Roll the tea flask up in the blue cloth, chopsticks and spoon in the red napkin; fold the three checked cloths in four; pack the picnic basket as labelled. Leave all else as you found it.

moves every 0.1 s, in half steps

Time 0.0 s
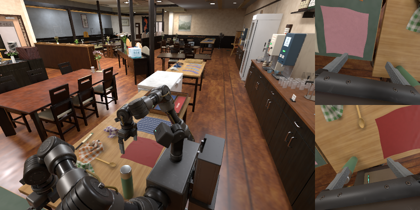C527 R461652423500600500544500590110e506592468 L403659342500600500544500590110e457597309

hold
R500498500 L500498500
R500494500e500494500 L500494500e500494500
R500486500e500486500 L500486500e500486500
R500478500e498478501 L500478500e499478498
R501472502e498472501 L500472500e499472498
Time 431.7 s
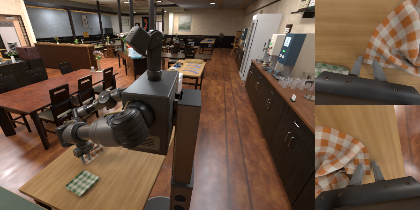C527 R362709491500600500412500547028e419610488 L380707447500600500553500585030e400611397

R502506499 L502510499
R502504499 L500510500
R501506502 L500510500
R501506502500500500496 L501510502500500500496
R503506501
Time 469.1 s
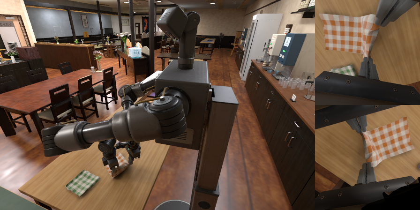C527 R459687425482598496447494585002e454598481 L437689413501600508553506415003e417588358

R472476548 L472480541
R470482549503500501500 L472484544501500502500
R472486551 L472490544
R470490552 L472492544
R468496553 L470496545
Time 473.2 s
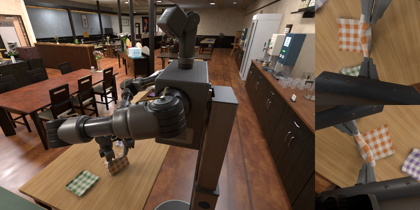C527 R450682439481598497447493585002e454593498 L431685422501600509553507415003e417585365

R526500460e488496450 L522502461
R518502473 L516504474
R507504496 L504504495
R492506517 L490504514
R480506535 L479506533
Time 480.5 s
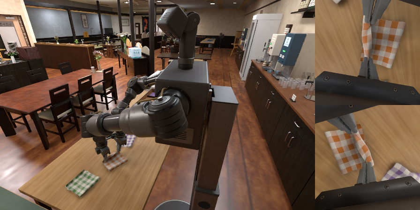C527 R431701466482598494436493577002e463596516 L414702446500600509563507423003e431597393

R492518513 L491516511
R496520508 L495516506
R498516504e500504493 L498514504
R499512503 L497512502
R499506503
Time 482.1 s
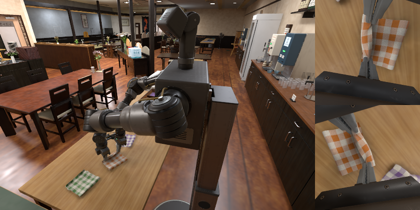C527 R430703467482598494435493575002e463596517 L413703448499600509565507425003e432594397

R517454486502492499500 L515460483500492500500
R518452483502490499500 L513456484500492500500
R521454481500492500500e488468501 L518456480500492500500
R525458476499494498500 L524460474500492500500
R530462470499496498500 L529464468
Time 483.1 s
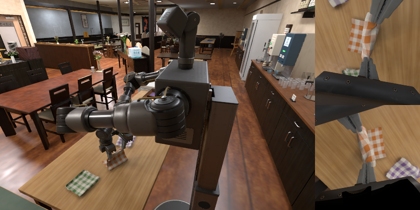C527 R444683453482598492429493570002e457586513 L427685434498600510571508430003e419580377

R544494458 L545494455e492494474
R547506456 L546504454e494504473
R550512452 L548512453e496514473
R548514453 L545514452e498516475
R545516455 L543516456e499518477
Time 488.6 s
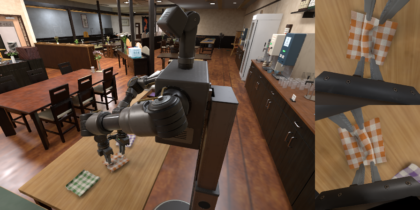C527 R439699459491598484429505570018e463595517 L421700439507600499571495430017e429595391

R514478481511500509500 L515478487513500508500
R524496471508500504491 L526496475508500504492
R529506464506500501500 L531504471506500501500
R527508462506500501500 L531508471504500499500
R519512475 L519510482
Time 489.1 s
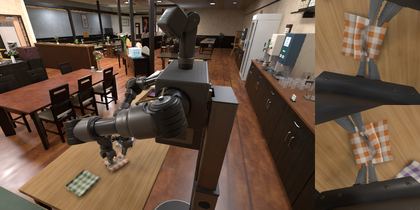C527 R443697453487599491429497570007e460596511 L427698434502600507571503430008e423594378

R509516492 L507516493
R500516500 L501518502
R498516501 L501518504
R498516501 L499516503
R499516498 L499518498
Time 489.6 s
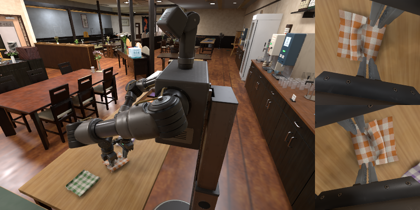C527 R445702451487599492429496570007e461599509 L428702433503600507571503430008e425597378

R501516497 L499518498
R502516499 L500518500
R501516502 L500516500
R501516502e501506494 L500516500
R500518500e500506493 L500518500
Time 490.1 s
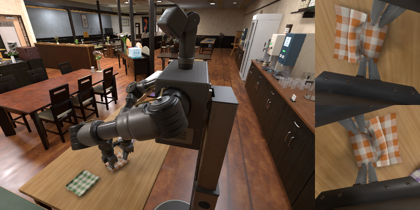C527 R445705451487599492429496570007e462602508 L428706433503600507571503430008e426600379

R497516499500500500511 L500516500501500502510
R497510502 L498510504
R493504507500500500521 L495502506500500500520
R492500510 L493500507
R492500510500500500514 L491500508500500500510
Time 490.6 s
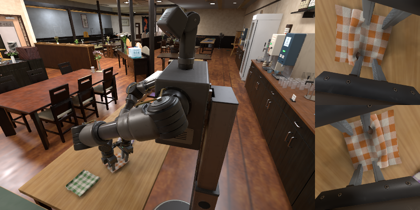C527 R444708452487599492429496570028e462603507 L427709434503600507571503430028e428602380

R491500508 L490500510
R490500507500500500510 L491500508500500500510
R490500507 L493498507
R491500508501500502510 L491498508500500500510
R492498510 L492498510
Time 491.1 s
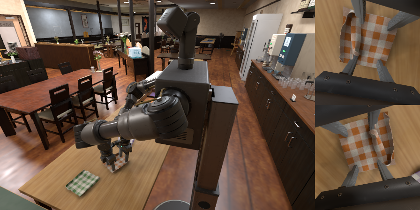C527 R442708454487599492429496570058e462602508 L425709436503600507571503430058e428601383

R492498510500500500510 L492500510501500502510
R492498510 L491500508
R493498507500500500510 L491500508500500500510
R492498506 L491500508
R490500507500500500510 L493500507500500500510
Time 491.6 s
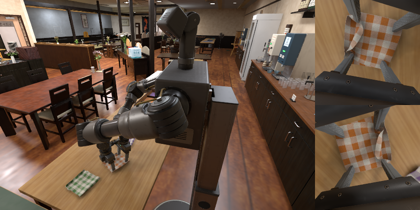C527 R440708456486599492429496570078e462601510 L423708438503600508571504430078e430601386

R491500508 L493500507
R491500508500500500510 L491500508500500500510
R491500508 L491500508
R490500510498500501510 L491500508500500500510
R492500510 L491498508
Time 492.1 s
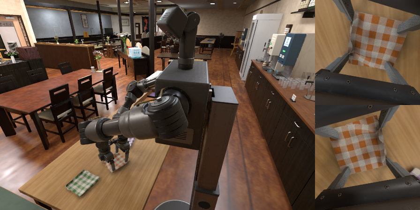C527 R437708458486599492429496570108e462601511 L420708441503600508571503430108e431601388

R494496509500500500500 L493496507
R497482507 L495482506
R498466504e491472508 L499468503
R500458500 L500458500
R502460499 L501460497
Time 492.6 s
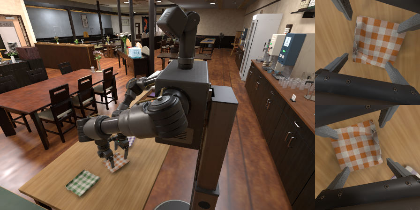C527 R436702460486599491429496570108e461596513 L419703442502600508571504430108e429598388

R502476499 L500474500
hold
hold
hold
R500500500
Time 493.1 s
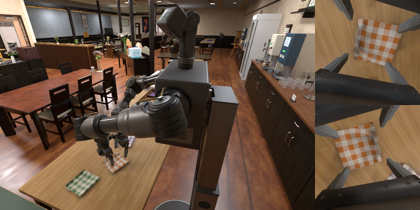C527 R436699460486599491429496570108e461594514 L419700442503600508571503430108e428596387

R502498496500500500486 L497498492498498501486
R503496491501500497500 L494496480498496501500
R508494483501500494477 L489492462496492501472
R508492473503498493500 L483488444494488502500e477484460
R512492468504498492486 L481486436494484502485e475480452
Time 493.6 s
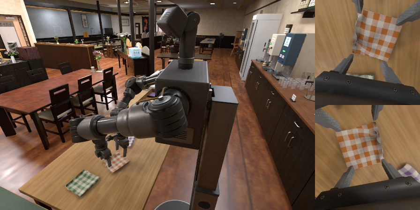C527 R437698457489599492428498570080e459594511 L417698435501600505575502434080e425594382

R512492468504498492500 L479484434494484502500
R510494469504500492487 L479488434494484502487
R509496467504498492500 L478494433496484501500
R510500464505498494488 L477504434496484501488
R508502458504498495500 L473510431497484499500
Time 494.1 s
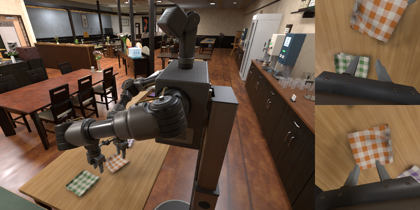C527 R440697448496600496427500568042e456594500 L411696418499600500584501446041e420592368

R507504457504500495488 L474512430499486498488
R507506457504498495500 L472510430500486500500
R506506462505498497500e490502449 L474508438500488500500
R505504472 L481504450500490500500
R503502483502500499500 L490502471500494500500e496494476
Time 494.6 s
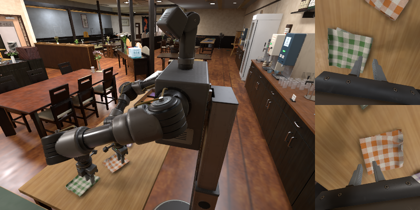C527 R442698439499600500426500568030e454596488 L406699402500600500589500455029e418592354

L497500488e499492491
hold
hold
L500500500
R499502498 L498502501
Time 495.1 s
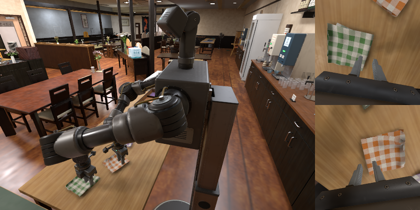C527 R442699437500600500426500568030e454596487 L405699400500600500590500457029e418592353

R493518500506498505500 L495518506503508505500
R491532504508498509500 L492534513505514511500
R494530502507498507500 L493532512504510509500
R498520501 L496522505503504505500
R500516500 L499516503
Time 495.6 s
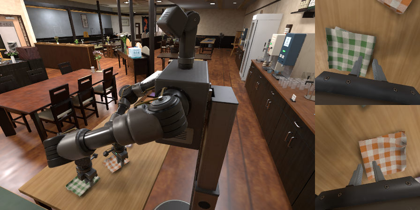C527 R441704438496600504426494567030e455599483 L403705401495600503587506451029e420595354

R500514500 L500516500
R500514500 L500514500
R500514500 L500514500
R500516500 L500514500
R502512499500500500496 L500512500500500500496
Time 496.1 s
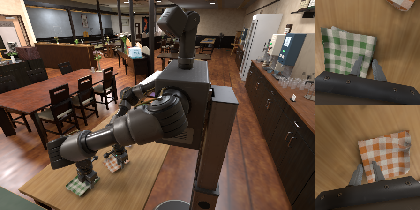C527 R441708438495600504426494567030e456602482 L403709401494600503587506451029e421598355

R501508502501500502500 L500508500
R498504504501500502493 L498504501501500502497
R497502502501500502500 L498500501
R497502502501500502497 L498500501501500502496
R498502501501500502500 L497500502502500503500
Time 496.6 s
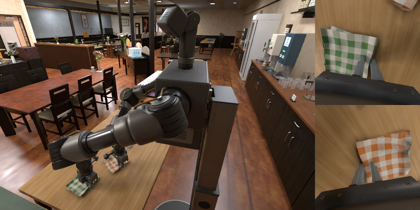C527 R440710438494600505426492566020e457603481 L403709402494600504587507451019e421599355

R497500502501500502497 L497500502502500503497
R497500502502500503500 L497500502
R497500502502500503495 L497500502501500502496
L497500502
R498500504503500501496 L496500501501500502496
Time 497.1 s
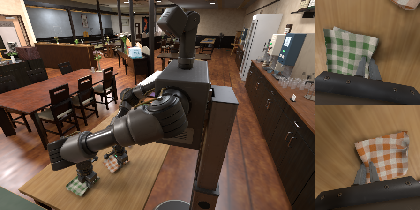C527 R439710439492599507426490566013e457603481 L402709402491600505587510451012e421599355

R496500505 L497502502502500503500
R495500503502500503495 L497502502502500503497
R497500502 L497500502
R498502504501500502500 L495500503501500502500
L497502502501500502503
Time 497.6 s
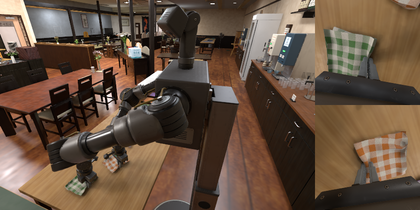C527 R439710439491599508426488566011e457603481 L401709403490599506586512451004e421599354

hold
hold
L500500500500500500497
R498500501
hold
hold
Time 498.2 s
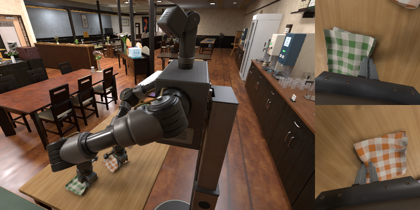C527 R438710440491599508426487566011e457603481 L401710403489599507586513451003e421599354

L500498500
R500498500
hold
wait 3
R500498500 L499498503
hold
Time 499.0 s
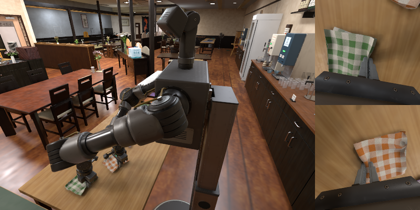C527 R438709440491599508426487566011e456603481 L401709403489599507586513451003e421599354

hold
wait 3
R500498500 L502498499
R500496500 L502498499499500498500
R500492500499500498500 L500494500
R500490500 L498492501498500497500
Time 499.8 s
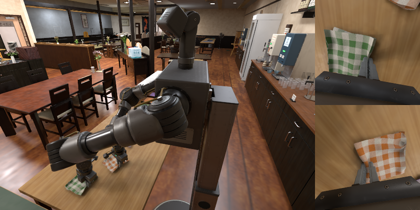C527 R438708439491599508426488566011e456602481 L401709403490599506586512451003e421599354

R500488500498500497500 L500488500
R500486500498500497500 L500486500498500497500
R500482500496500498500 L499482498498500497500
R500480500496500498500 L499482498497500495500
R500482500498500497500 L502484499
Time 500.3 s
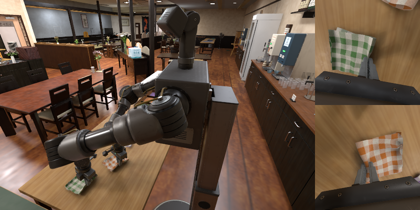C527 R438704439493600506426491567011e455600484 L401705403493600504587509451003e420596354

R500488500498500497500 L501488502498500497500
R501494502 L500492500
hold
hold
hold
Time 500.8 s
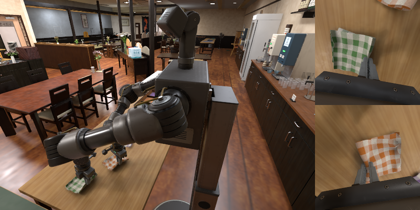C527 R438703440495600505426493567011e455599485 L401703403494600503587507451003e420595355

R498490501e494488499 L498492501
R495480503e492480503 L495482503
R491470508e490474510 L487468506
R490466514 L486462507
R487460513 L485458510e488466503
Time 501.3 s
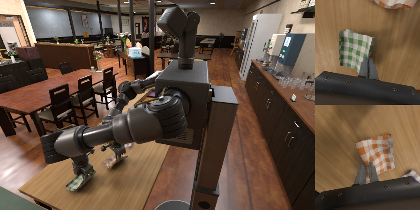C527 R436696442494600505426493567011e453594487 L398696404494600504587507451003e418591355

R488458511 L485456510
R488460511 L485456510
R485460510 L483456507
R486458512500498500500 L486458507500498500500
R483458514499496498500 L488458508499498498500
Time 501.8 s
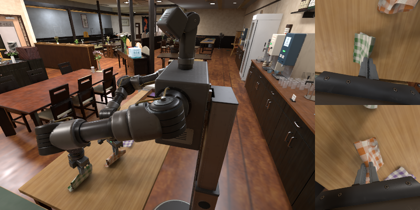C527 R433686444494600504425493566011e451586491 L394685406494600504587507451003e416583355

R484460516499492498500 L491458508499496498500
R483458514498488497500 L490458507498496497500
R487458513498488497500 L493458504498496497500
R488458515498488497500 L496458505498494497500
R488462518499486498500e497462517 L503460505498492497500
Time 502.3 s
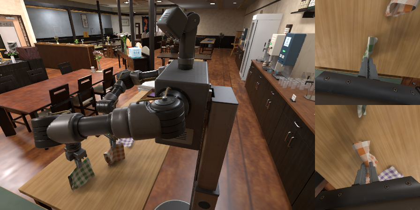C527 R429675448496600502419496558011e450578496 L392675408496600502589504455003e414577357

R489462520499482498500 L516462509498492497500
R494460523501480497500 L528462513499490498500
R497460528499478496500 L537462516499488498500
R499458530498476497500 L543462517501486497500
R499458530499476498500 L543460517499486496500e497474507
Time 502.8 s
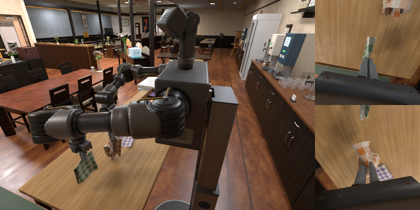C527 R427665455498600501409498542011e450568503 L401665411498600501593502465003e414572357

R499460530499476498500 L542460515498486497500e498466511
R497462528499478498500 L542462515498486497500e498462516
R497466521499482498500 L535470512499488498500e500472510
R498474516501486497500 L526480509499492498500e502482506
R498486508 L515490504
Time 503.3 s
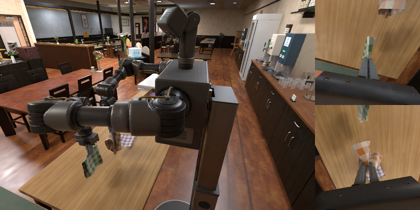C527 R427656461500600500403500526011e452560508 L409657415500600500596500474003e413564359

hold
R502504499500500500500
hold
hold
R500498500
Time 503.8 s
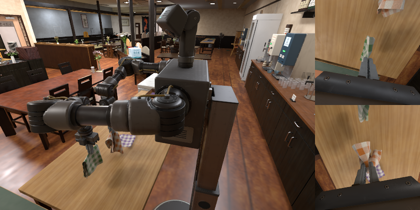C527 R427656461500600500403500526011e452560508 L409657415500600500596500474003e413564359

hold
hold
hold
hold
hold
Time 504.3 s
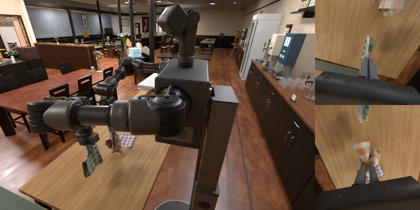C527 R427656461500600500403500526011e452559508 L409657415500600500596500474003e413564359

hold
hold
hold
hold
hold
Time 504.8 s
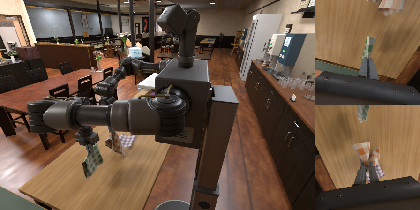C527 R427656461500600500403500526011e452559508 L409657415500600500596500474003e413564359

hold
hold
hold
hold
B500500498
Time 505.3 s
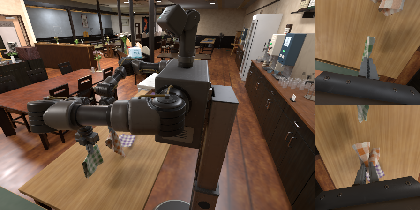C527 R427656461500600500403500526011e452559508 L409657415500600500596500474003e413564359

B500500494
B500500487
B500500480
B500500474
R502500503 L501498504 B500500469
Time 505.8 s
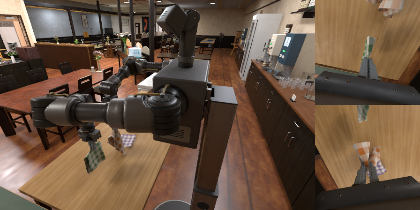C527 R430656468500600500405500532011e457559513 L410657423500600500595500467003e411564367

B500500463
R501500502 L501500502 B500500456
B500500451
B500500446
L501498502 B500500441
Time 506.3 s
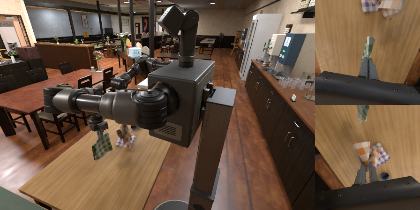C527 R443656487500600500413500549011e476559526 L415657447500600500587500451003e406564390

B500500436
B500500433
R503498501 L503500501 B500500428
B500500425
B500500422
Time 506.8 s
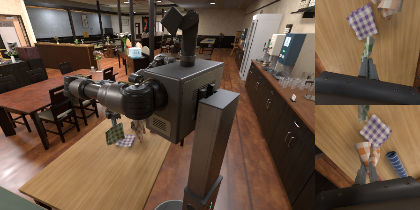C527 R467656511500600500429500570011e509559539 L429657479500600500571500430003e405564425

B500500420
B500500418
B500500416
R502500499 B500500416
B500500415
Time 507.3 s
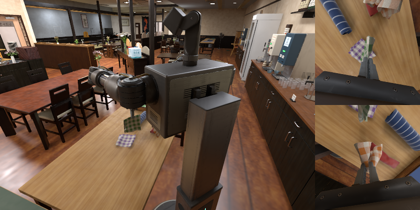C527 R502656529500600500454500589011e550559543 L457657511500600500546500411003e417564467

B500500415
B500500415
B500500416
L500498500 B500500417
B500500418
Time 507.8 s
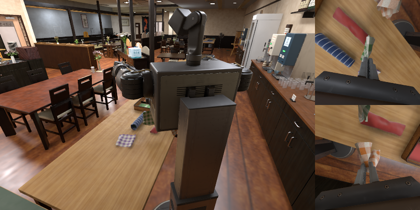C527 R542656535500600500484500599011e592559533 L493657532500600500516500401003e441564503

B500500421
B500500425
B500500428
B500500430
B500500434
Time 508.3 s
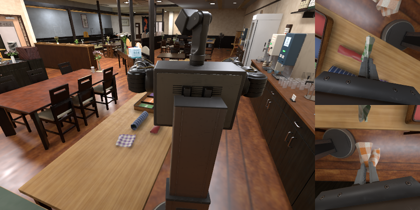C527 R573656531500600500509500600011e625559514 L525657541500600500490500400003e472564527

L499500498 B500500439
B500500445
B500500450
B500500455
R496498501 B500500460
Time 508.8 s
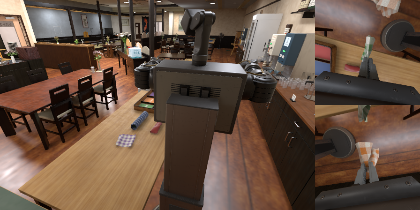C527 R599656521500600500531500595010e644559495 L554657541500600500469500405003e497564539

L497500499 B500500466
R498500501 B500500472
B500500478
B500500485
L496498501 B500500491
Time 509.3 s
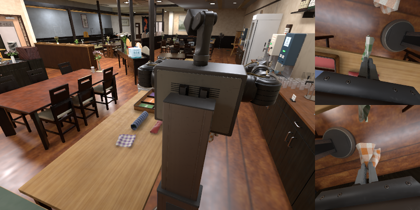C527 R608656516500600500539500592008e652560484 L565657539500600500461500408003e510564543

hold
L498500501 B504500500
R498498501 B509500500
R499500503 B515500500
B520500500
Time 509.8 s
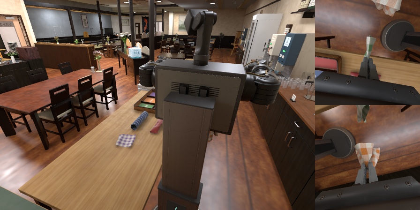C527 R610656518500600500540500592008e654559487 L567657542500600501460500408003e512564546

B526500501
B531500500
B537500500
B541500500
B545500500
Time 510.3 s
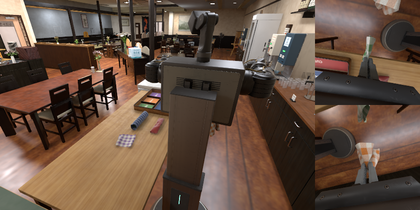C527 R617656535500600500539500592008e661559503 L574657558500600500460500408003e519564563

L501500502 B550500500
B554500500
B557500500
B560500499
B564500499
